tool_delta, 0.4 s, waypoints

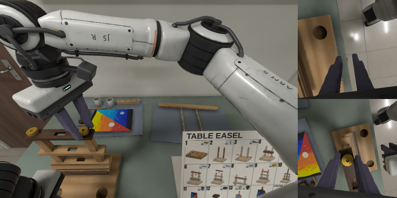R -187 292 210, 0 100 0, -37 0 -93, 32. L -241 478 51, 0 100 0, 0 0 -100, 24. Base. Head -20 40. Camera 1378, 0 64 77, 100 0 0

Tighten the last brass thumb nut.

R500500500500500495488 L500500500 B500500500 E501500
